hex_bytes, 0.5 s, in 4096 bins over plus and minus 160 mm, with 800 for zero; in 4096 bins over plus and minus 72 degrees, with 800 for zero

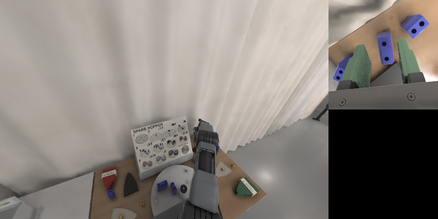R 308 743 739, -1 91 41, 100 0 2, 39. Base. Camera 1643, 0 54 84, 100 0 0

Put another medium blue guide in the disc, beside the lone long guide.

71C80C9F18077FC7F2962800800800
